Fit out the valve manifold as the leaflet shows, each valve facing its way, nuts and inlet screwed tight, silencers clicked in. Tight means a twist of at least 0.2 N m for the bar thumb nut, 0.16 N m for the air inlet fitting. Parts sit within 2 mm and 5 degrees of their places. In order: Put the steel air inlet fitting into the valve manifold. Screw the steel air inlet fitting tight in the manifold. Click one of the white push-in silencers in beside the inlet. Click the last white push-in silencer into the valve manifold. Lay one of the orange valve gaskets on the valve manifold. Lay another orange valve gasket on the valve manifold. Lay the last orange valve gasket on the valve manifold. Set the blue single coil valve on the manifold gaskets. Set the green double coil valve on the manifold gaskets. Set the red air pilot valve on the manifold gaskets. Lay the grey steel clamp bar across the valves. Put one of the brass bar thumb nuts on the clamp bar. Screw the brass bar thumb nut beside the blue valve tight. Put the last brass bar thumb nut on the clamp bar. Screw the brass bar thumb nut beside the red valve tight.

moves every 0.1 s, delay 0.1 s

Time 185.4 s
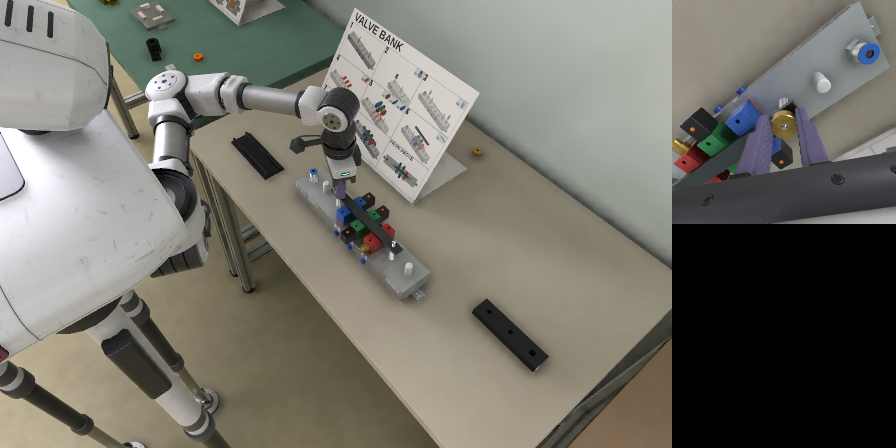C554 R499712427500600500488500599024e413667452

hold
hold
hold
R501500499500502500515
R501500499500502500508
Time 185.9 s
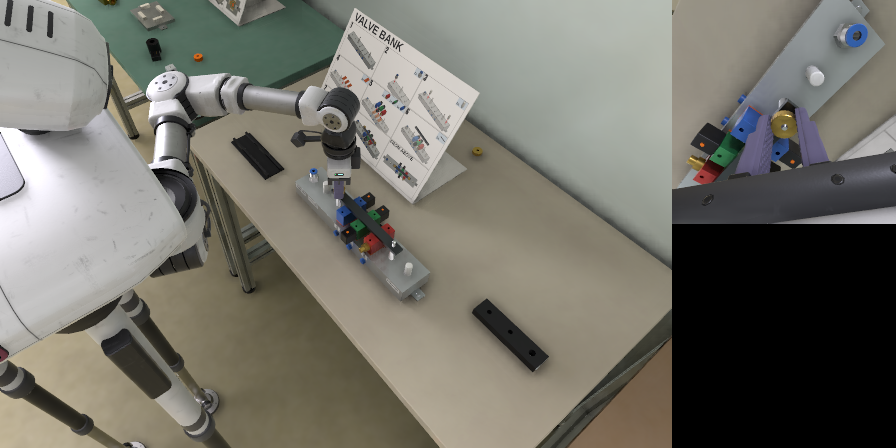C554 R499712428500600500499500600024e414667453

hold
hold
hold
hold
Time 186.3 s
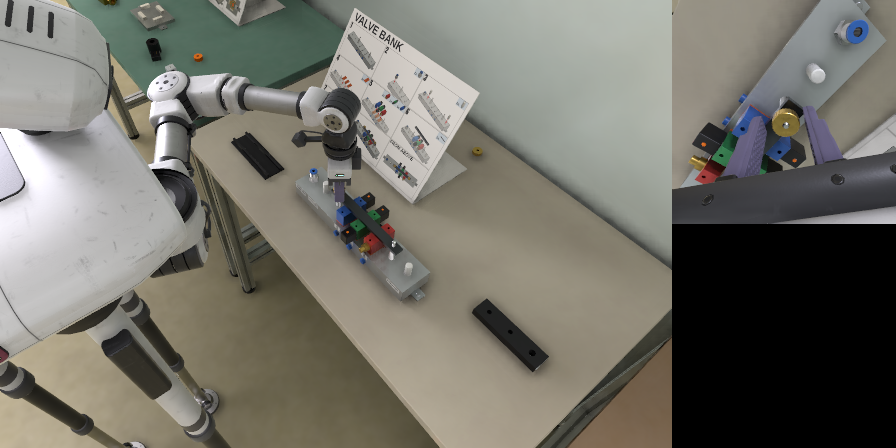C554 R500712427500600500501500600032e414667453

hold
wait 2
R499497500
R500494500
R500491500
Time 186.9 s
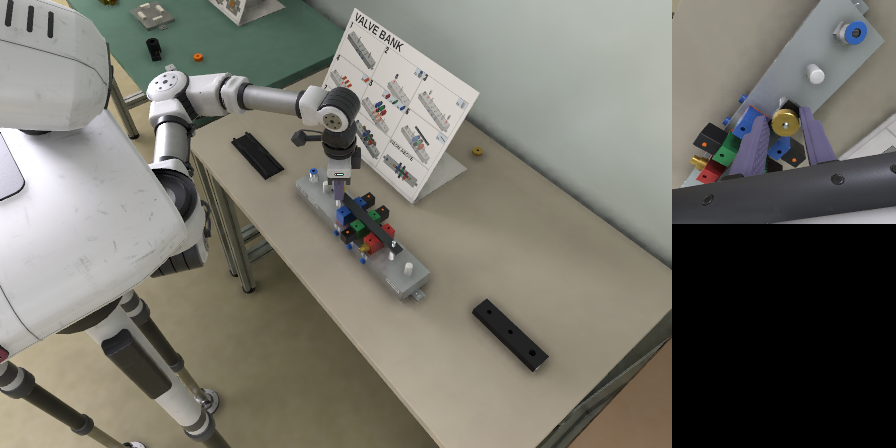C554 R500711427500600500501500600032e414666453

R500488500500498500500
R500481501500490499500e496477498
R500475503501480498500e494467496
R500475506502471497500
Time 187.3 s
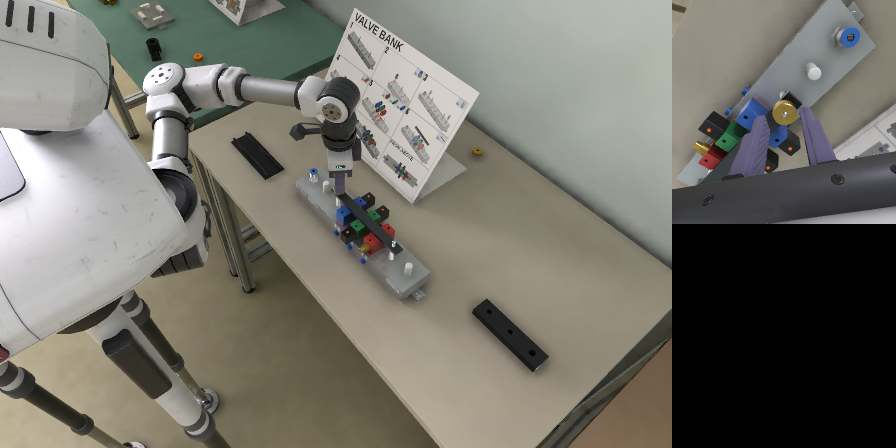C554 R499703428501600501486499599032e413658452

R500479507502466497512
R500483509502464496500
R499486509502464495500
R499490509501464495500
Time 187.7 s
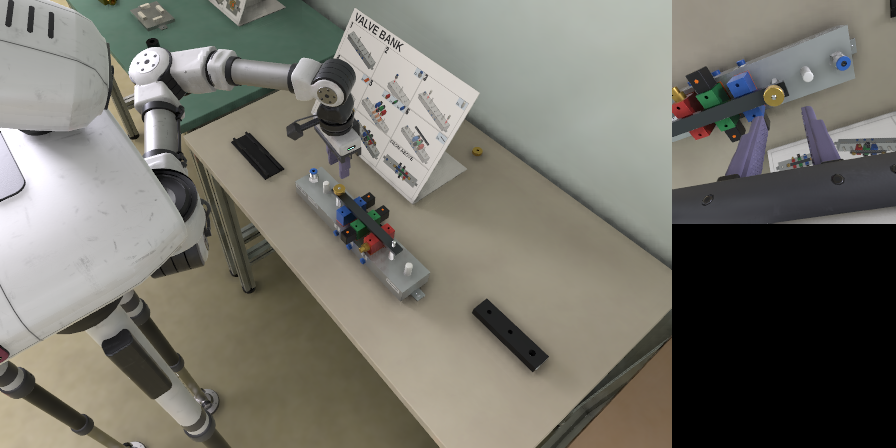C554 R499696431505600506438499579044e409650450

R500492510501464495500
R500493511500463494500
R500493510500463494500
R499494510500464494500
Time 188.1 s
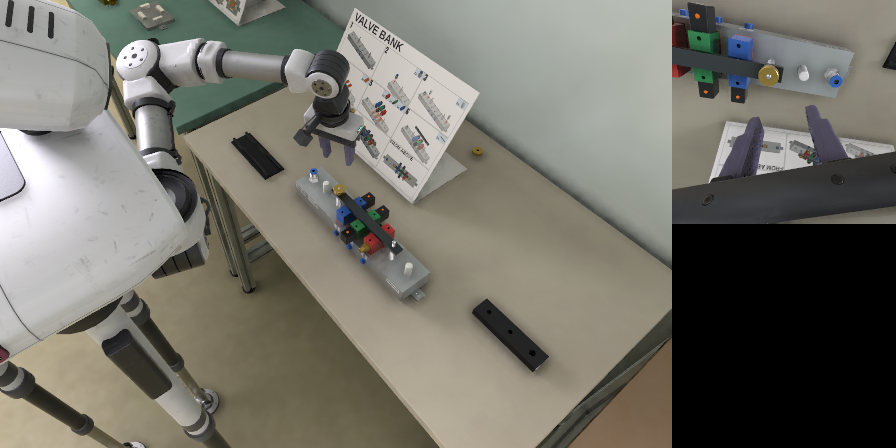C554 R499692436509599510407505536044e406645448

R499496510500464493500
R499497511499464492500
R500497511499464492500
R500497511498464491500
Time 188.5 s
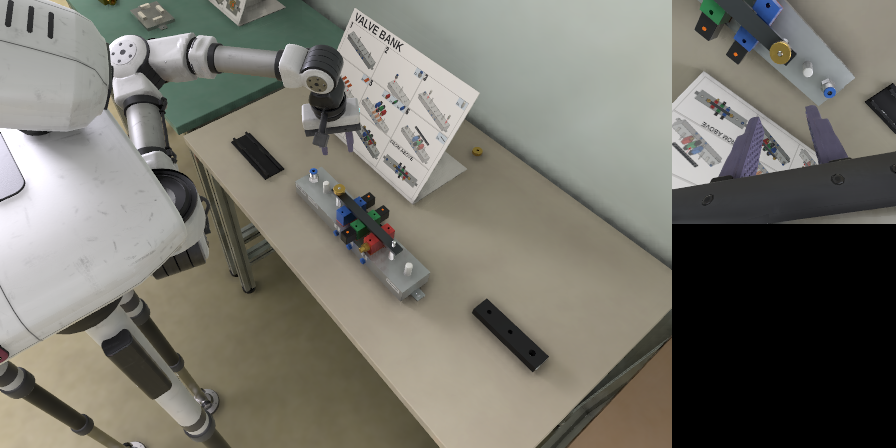C554 R499691440513598515403515483044e402641445

R500497510498465491500
R499497510498467492500
R499497509498471492500
R499498507498478494500
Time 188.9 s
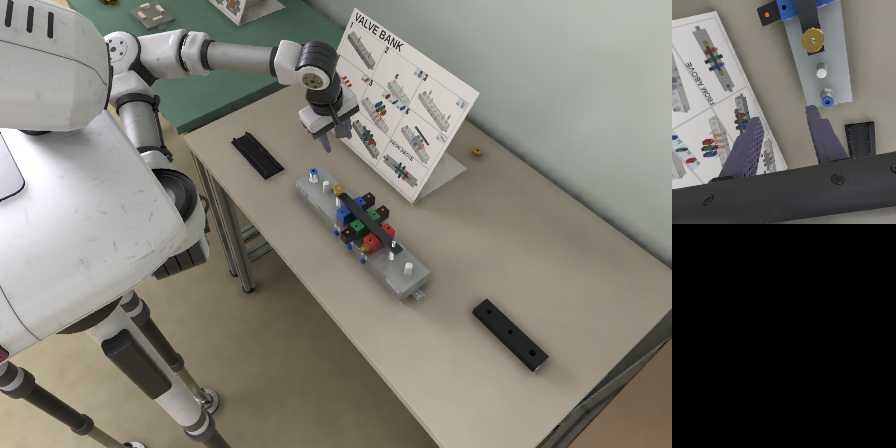C554 R499689444516597520424525440044e399639443

R500498504499485496500
R500499502500492498500
R500500500500498499500
R500500500
